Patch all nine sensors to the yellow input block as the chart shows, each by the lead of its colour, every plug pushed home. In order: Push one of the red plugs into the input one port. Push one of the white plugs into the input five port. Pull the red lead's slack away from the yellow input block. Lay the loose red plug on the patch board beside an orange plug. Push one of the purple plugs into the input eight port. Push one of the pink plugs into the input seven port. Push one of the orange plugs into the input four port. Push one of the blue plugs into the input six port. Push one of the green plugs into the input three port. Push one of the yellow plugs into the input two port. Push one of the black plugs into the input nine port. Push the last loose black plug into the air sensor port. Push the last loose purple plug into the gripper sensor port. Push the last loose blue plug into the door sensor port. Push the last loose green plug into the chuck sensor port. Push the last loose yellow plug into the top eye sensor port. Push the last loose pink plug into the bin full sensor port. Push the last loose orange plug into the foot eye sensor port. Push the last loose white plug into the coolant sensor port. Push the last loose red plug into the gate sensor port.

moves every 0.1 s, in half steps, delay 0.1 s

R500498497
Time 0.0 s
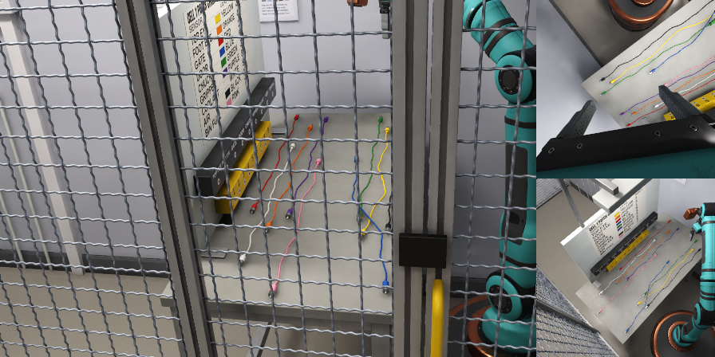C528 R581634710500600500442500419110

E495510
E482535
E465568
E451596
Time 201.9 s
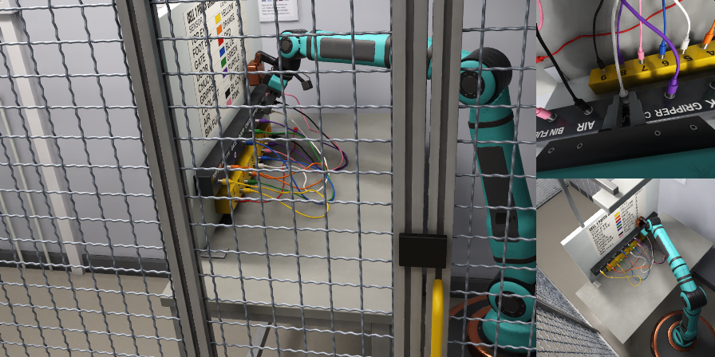C528 R481685705456589511476500403013

hold
R503498497500500500514
R503496497
R507486496
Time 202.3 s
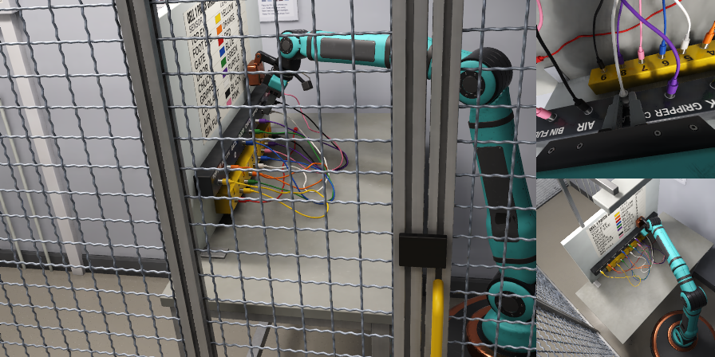C528 R481685705456589511476500403027

R514474497
R521466503500502500500
R530464511500504500500
R534468522500508502500
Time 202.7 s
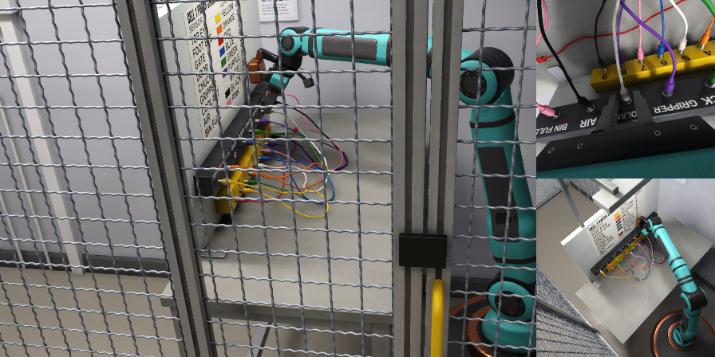C528 R483681705456589511475500403027

R540472533500510502500
R542476542501512502500
R544480552501514502500
R547486559499516502500
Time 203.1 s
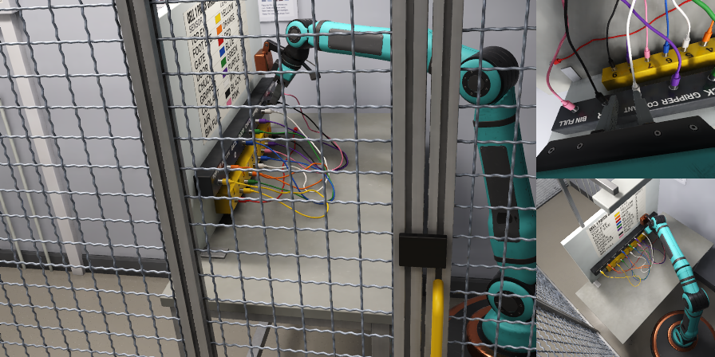C528 R490677711456589514470500405027

R549492566499520503500
R550498571499522504500
R551502577500524504500
R551508581500526504500
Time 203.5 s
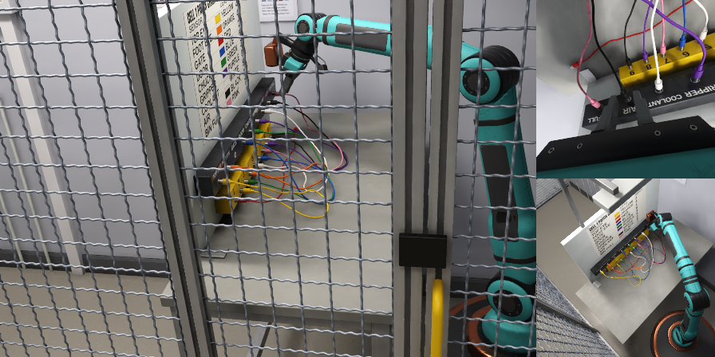C528 R496676720456588517462499408027

R549514583499526503500
R546520584500528504500
R544526585498530505500
R543532584499532505500
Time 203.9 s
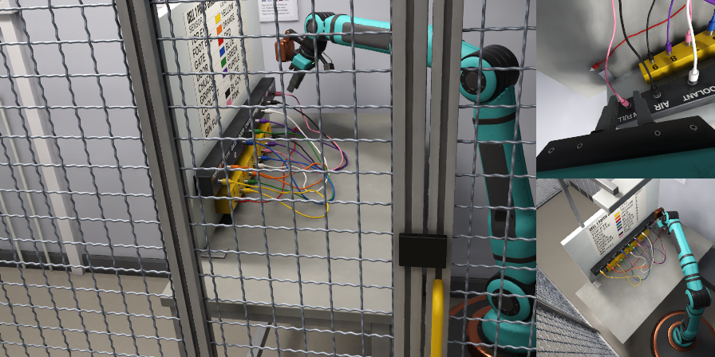C528 R504679734457587523449497414027

R539540582498534504500
R534546579498534504500
R528552574497536505500
R525554568497536505500
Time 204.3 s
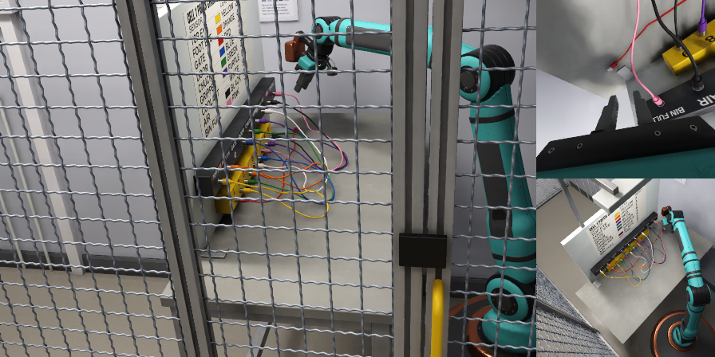C528 R510685747459587529434494425027

R520558564497538506500
R513560556496538507500
R508562549496538507500
R503562540495538506500
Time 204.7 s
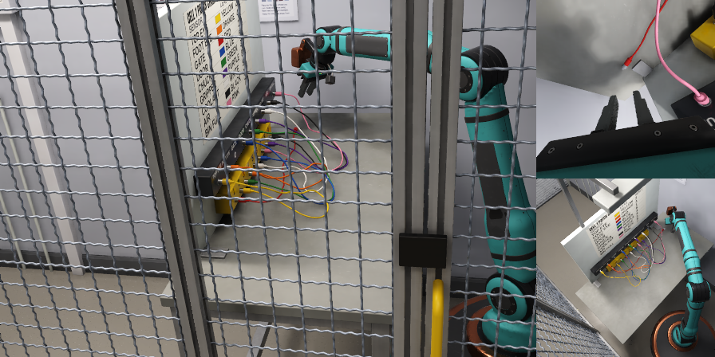C528 R514696760463586535419489442027

R496562531496540507500
R490560520494540506500
R485556508495540506500
R478554495493538506500
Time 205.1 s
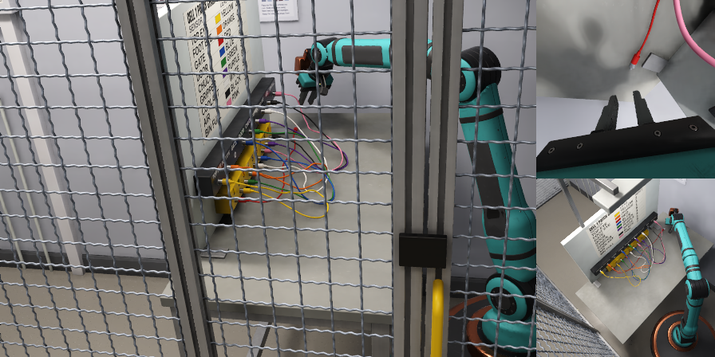C528 R513705765467586540410484459027

R470550482493538506500
R466544468494538504500
R467536460495536503500
R477524465496524501500
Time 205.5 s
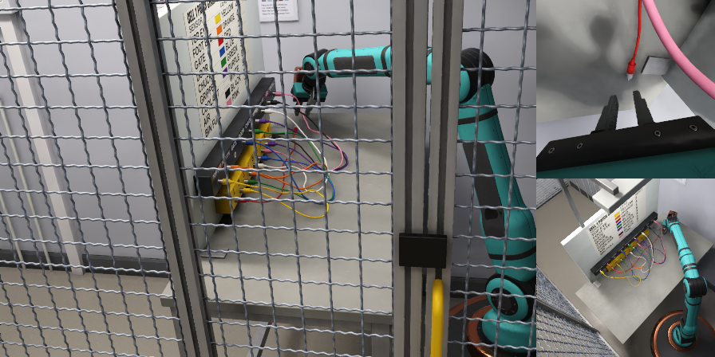C528 R508715762474587543404480483027

hold
hold
hold
hold
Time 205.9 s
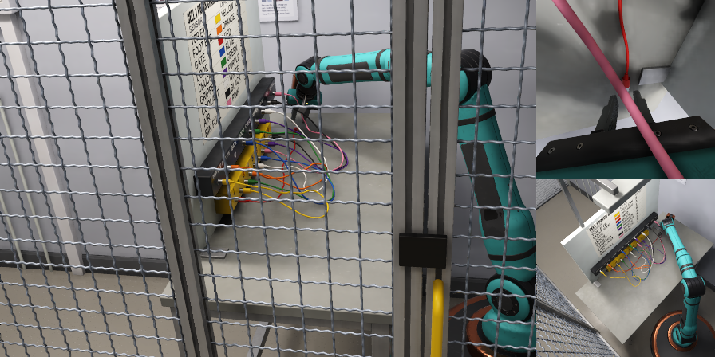C528 R506717759478587544403480491027

hold
hold
hold
R498496496
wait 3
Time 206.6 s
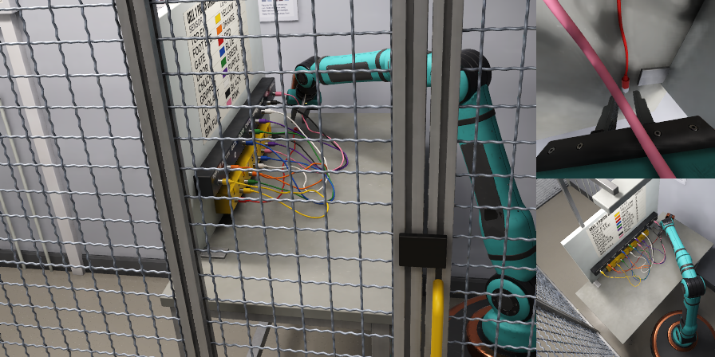C528 R506717759478587543403480491027

hold
R496504500500496496500
R490510503501490494500
R485520505501486492500
R485524504501484492500
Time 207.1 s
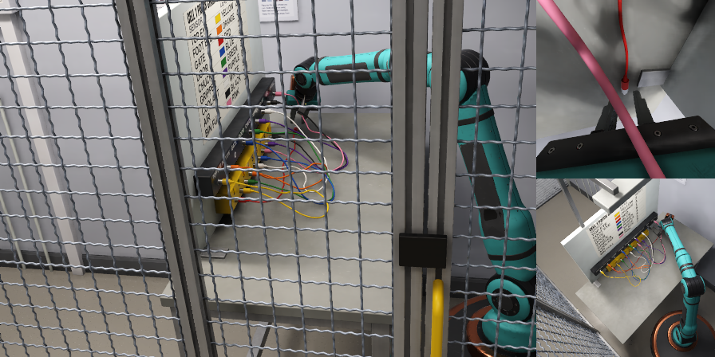C528 R505719759478588543403482487027

R490528503501488492500
R494528501501490494500
R498522500
R500514498
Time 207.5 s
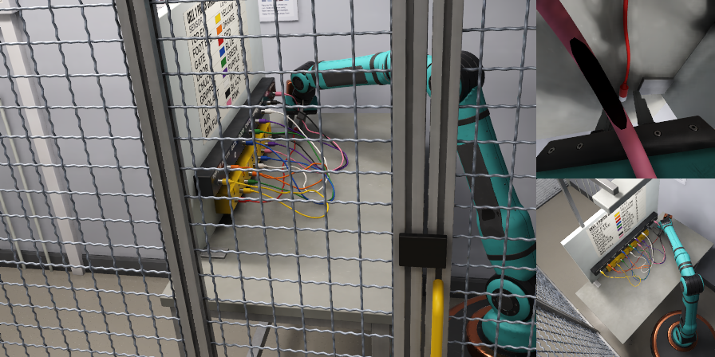C528 R503724760479588542403486481027

R500506498
hold
hold
R501498496500500500473
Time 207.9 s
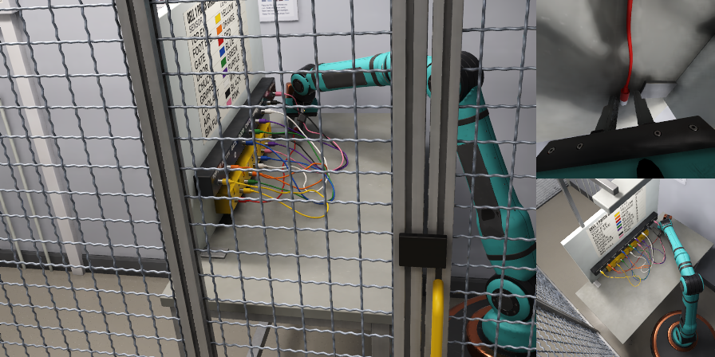C528 R503725760479588542403486480027

hold
hold
hold
R500492498
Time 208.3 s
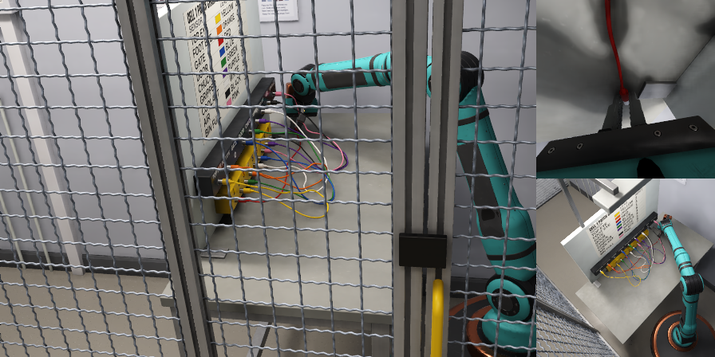C528 R503725760479588541403486480013

R500480498
R513458509502494500500
R532434525502480502500
R551422529502470502500
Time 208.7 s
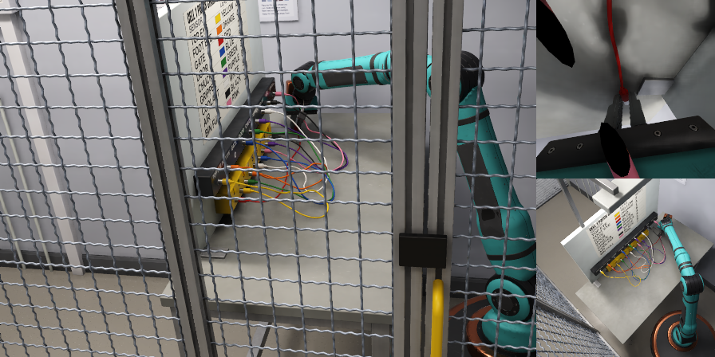C528 R504722761478588541403486479013

R561426519501468504500
R564440496501470502500
R562458473499474502500
R556472449499478502500
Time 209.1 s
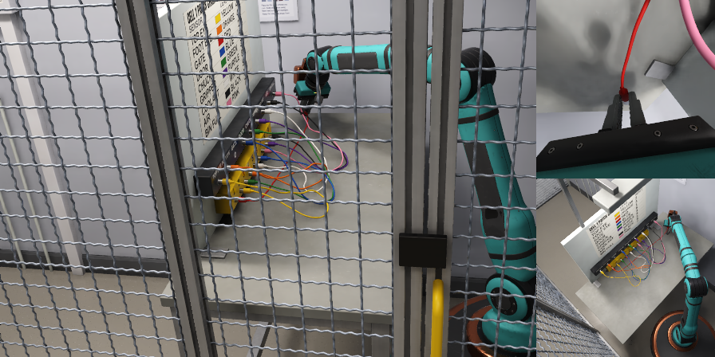C528 R514710763469588537409484461013

R552486429497480501500
R546494411497482501500
R541502395498484499500
R536506381498486499500
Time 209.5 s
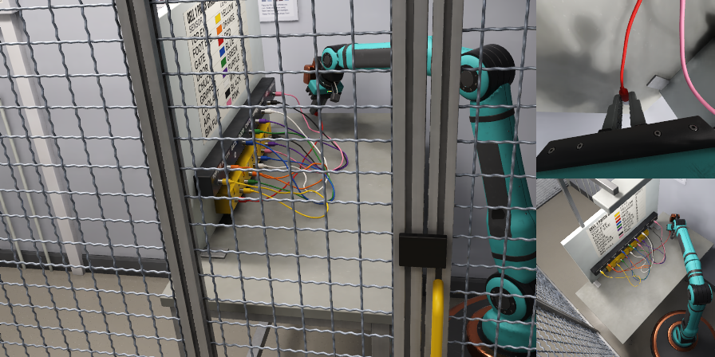C528 R522709750465588532414483452013

R531508371498486499500
R526506360498488499500
R523504355499488497500
R531490358500490496500
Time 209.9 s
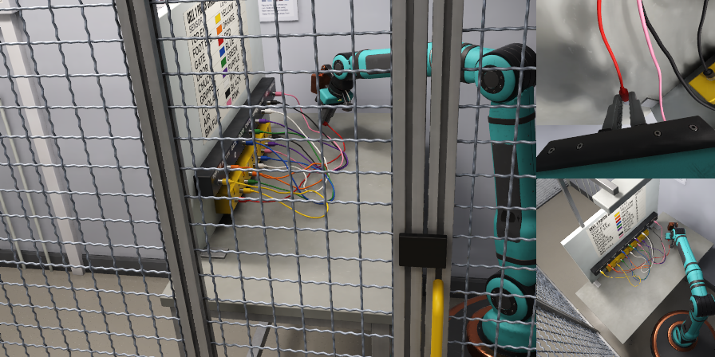C528 R526710732463588530417483447013

R545470369
R558456382501494496500
R563452391501496496500
R562460394502496494500
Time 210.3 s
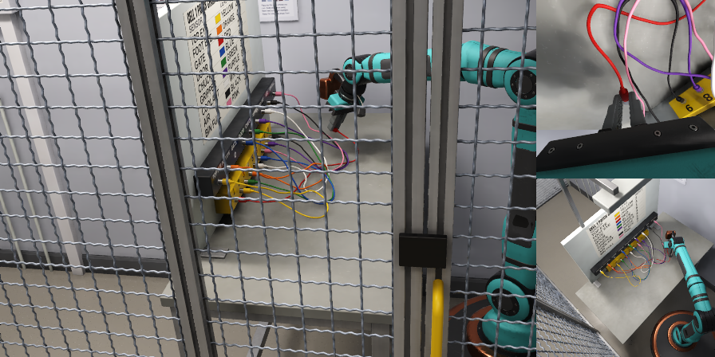C528 R533706711464589529419486443013

R557468396502494494500
R552476397503492495500
R546482395504492495500
R540488393504490495500
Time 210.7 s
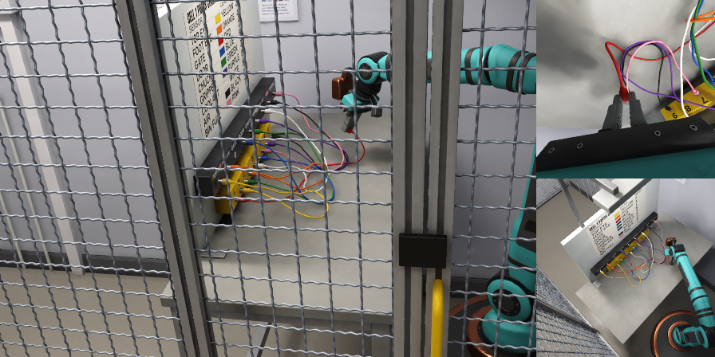C528 R542701695465589530421489440013

R534492393504488495500
R528498393502488497500
R523500392503486497500
R515502392503486497500
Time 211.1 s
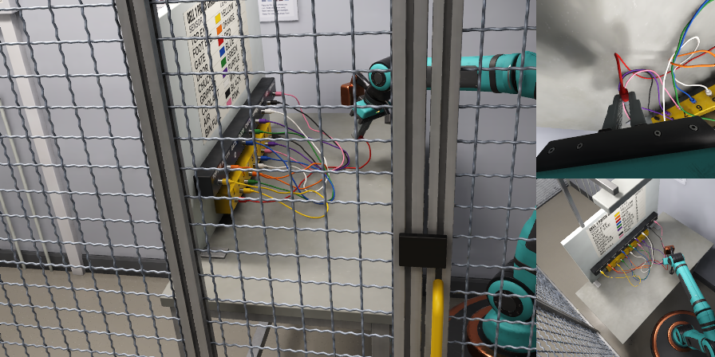C528 R547701678466589530424492435013

R510504394503484497500
R502502397503484497500
R494500401501484499500
R484492408501484499500
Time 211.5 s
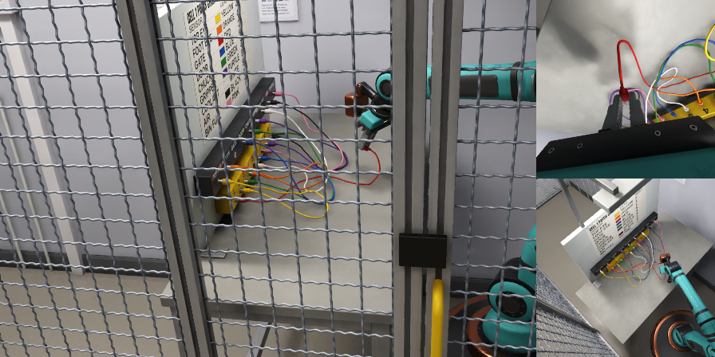C528 R548701661465589529430495429013

R475488416501484499500
R463478425501484499500
R454472433501484499500
R442468441500484500500
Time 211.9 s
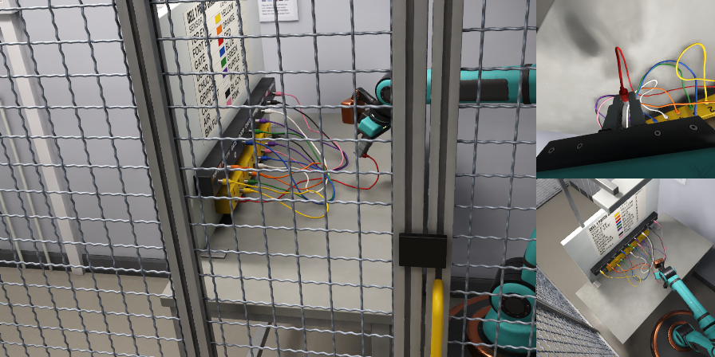C528 R544699648464589527436497423013

R433466446500482500500
R423464453500482500500
R416462457500482500500
R407462465501484502500
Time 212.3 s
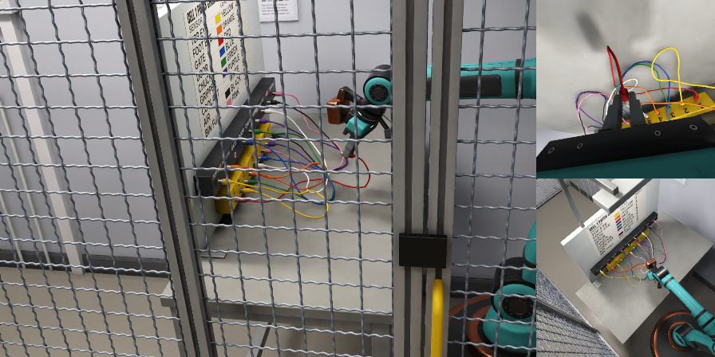C528 R533694639462589524444498417013

R402464469501484502500
R397468473501482502500
R392470476500482500500
R390474480500482500500
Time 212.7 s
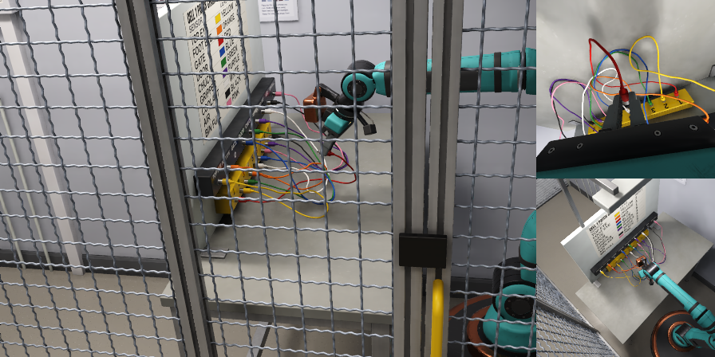C528 R517689634460589521452499412013

R385478484500482500500
R385480486503482501500
R386484488501482502500
R389488490501482502500
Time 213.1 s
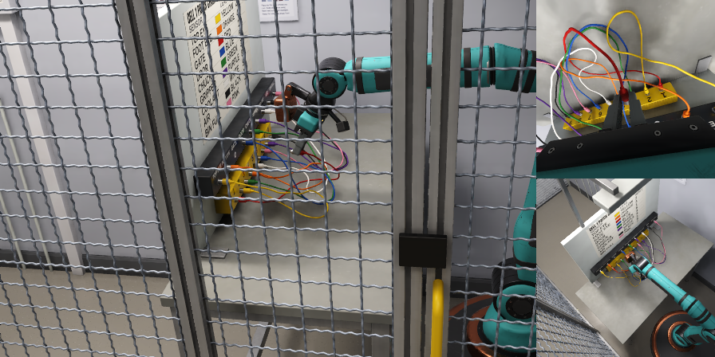C528 R496685632458589517462500408013

R391490493500484500500
R398492496500484500500
R406494498500486500500
R417496498501486502500
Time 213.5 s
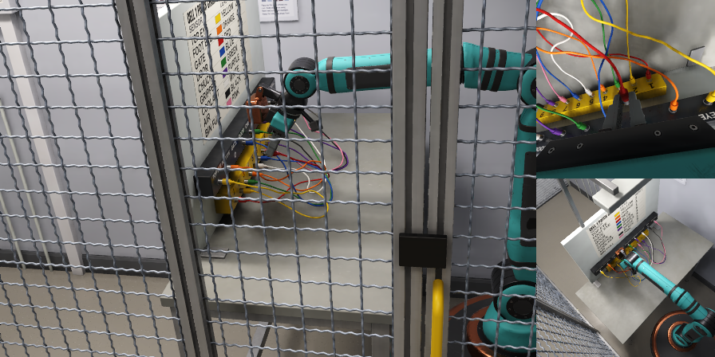C528 R481684631457589514469500405013

R429498499501490502500
R448498501501492502500
R469498502
R488496501
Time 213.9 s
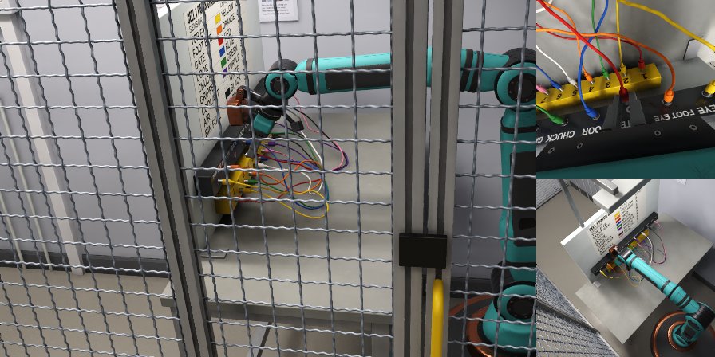C528 R469684631456589511475500403013

hold
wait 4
R504498501
R505498503
hold
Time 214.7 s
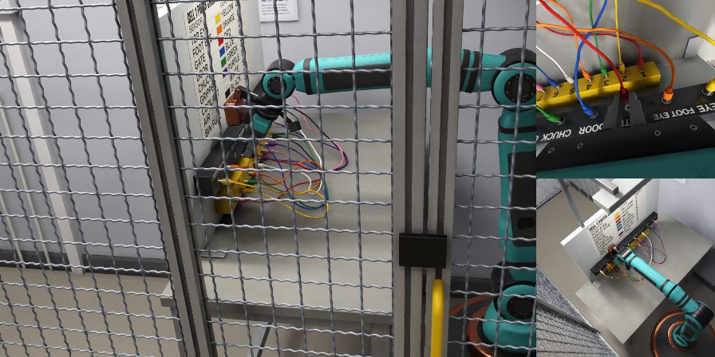C528 R468684631456589511475500403013

hold
hold
hold
R492496502
R483496504500498500500
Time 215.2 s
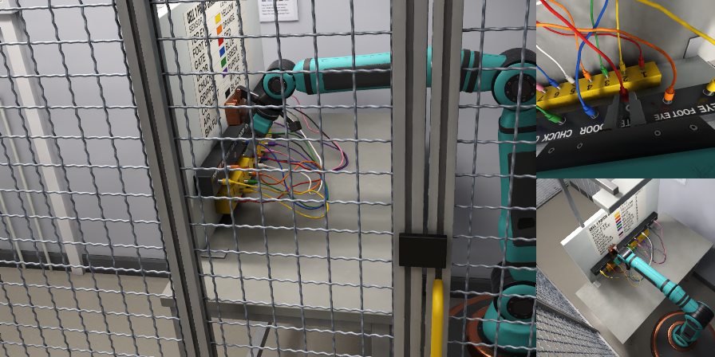C528 R469684631456589511475500403013

R477496506
R477498506
R481498505
R483496504500500502500
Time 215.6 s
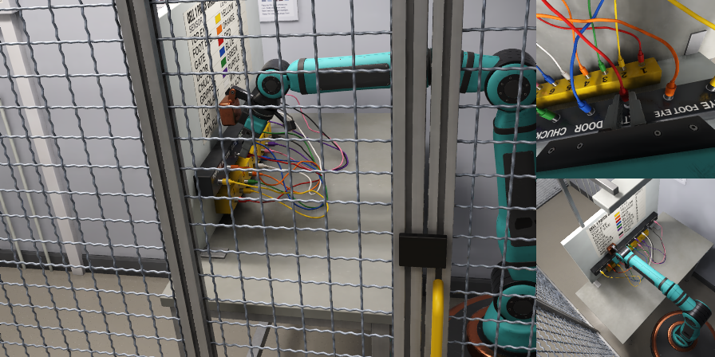C528 R465684632456589511476500403013

R481498505
R481498505501500504500
R483498504
hold
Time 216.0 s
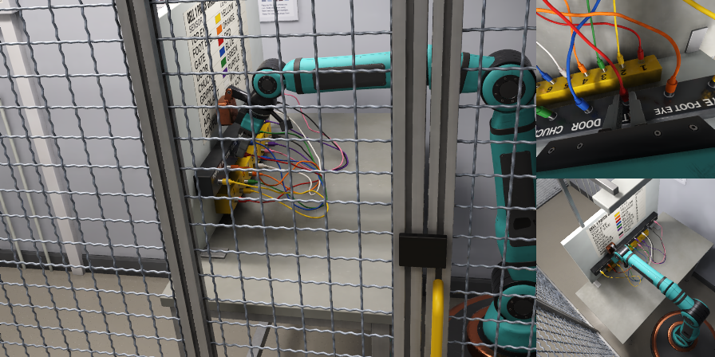C528 R463684633456589511476500403013

R498498500500500502500
R506496499
R508496498500500500500
hold
hold
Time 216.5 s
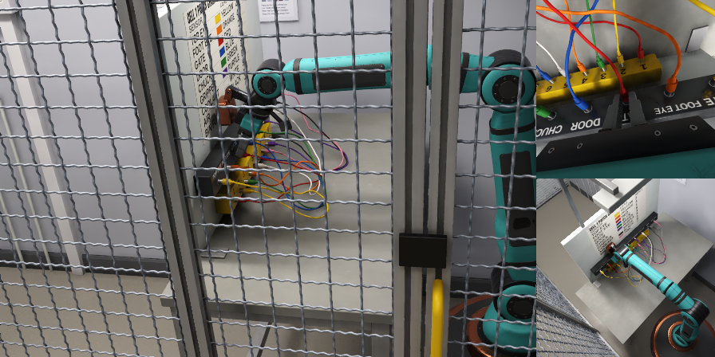C528 R463684633456589511476500403013

hold
hold
R504496499500500500514
hold
R508486500
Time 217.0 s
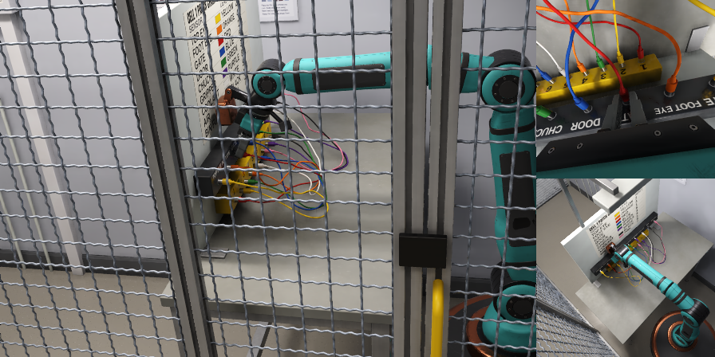C528 R463684633456589511476500403025

R515474501
R528456505500500502500
R543440514501500506500
R558426525502500508500
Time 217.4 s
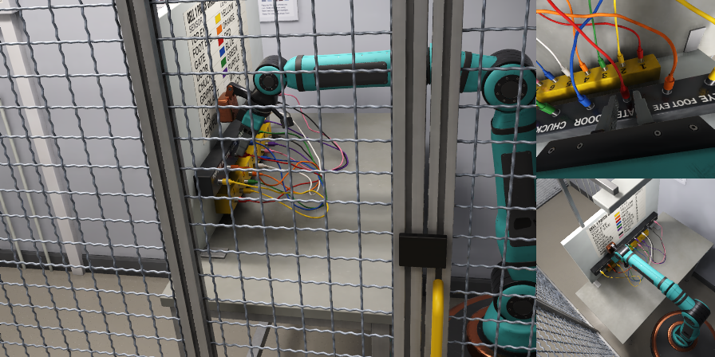C528 R465680633456589511476500403027

R568414535503500512500
R575406543503500514500
R580398550504500516500
R583396554504500516500
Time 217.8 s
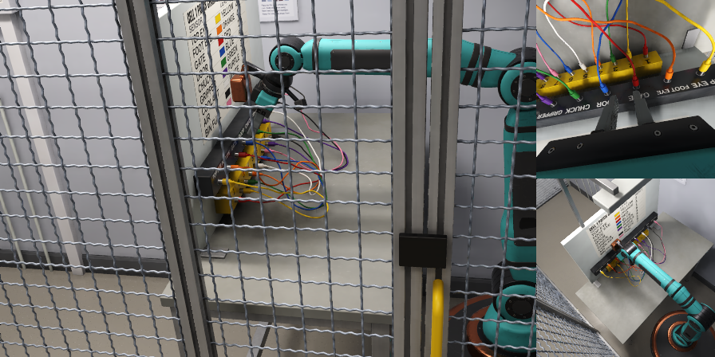C528 R476667638450586512476500403027

R586394557504500517500
R584398558504500517500
R582402556504500517500
R576410551504500516500
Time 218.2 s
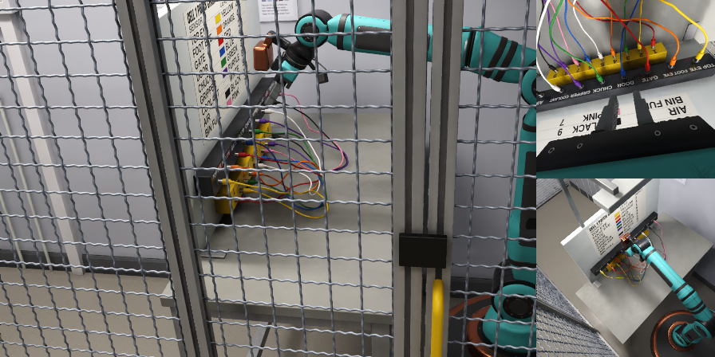C528 R489650647442581514476500403027

R569418547505502513500
R557432540505502511500
R545446532504500509500
R530464520
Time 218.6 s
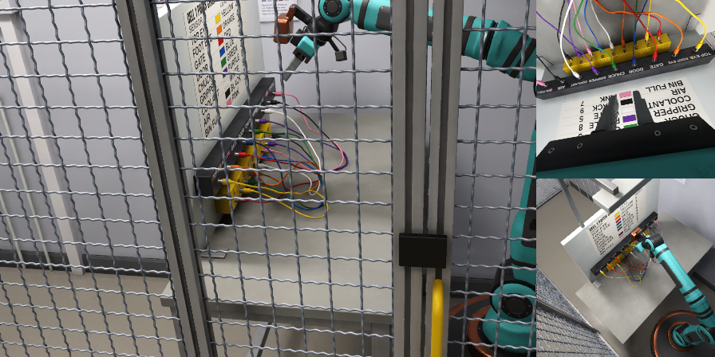C528 R498639654437576515476500403027

R517480510501500504500
hold
hold
hold
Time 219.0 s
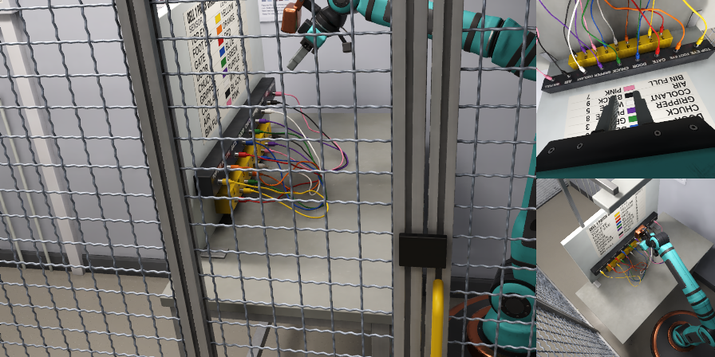C528 R502635657435574516476500403027

hold
R501498498
hold
R501498496
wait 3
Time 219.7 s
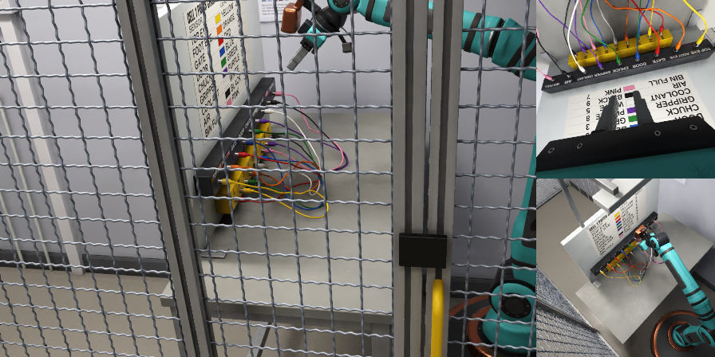C528 R502635657435574516476500403027

hold
hold
hold
hold
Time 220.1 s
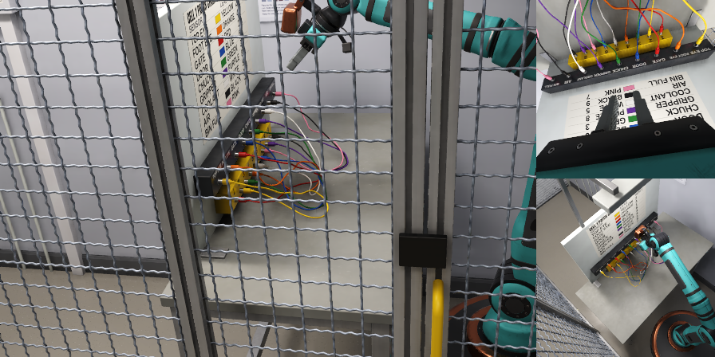C528 R502635657435574516476500403027

hold
hold
hold
hold
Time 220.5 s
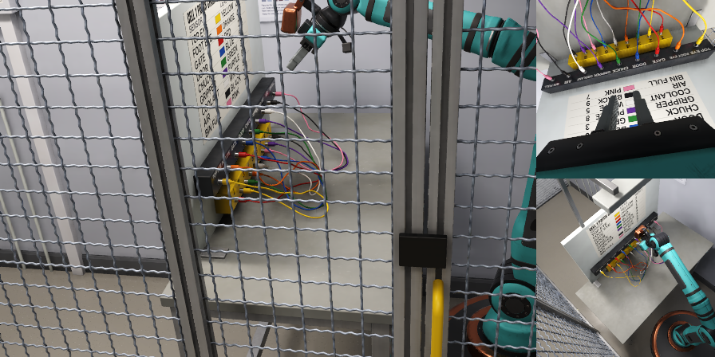C528 R502635657435574516476500403027

done
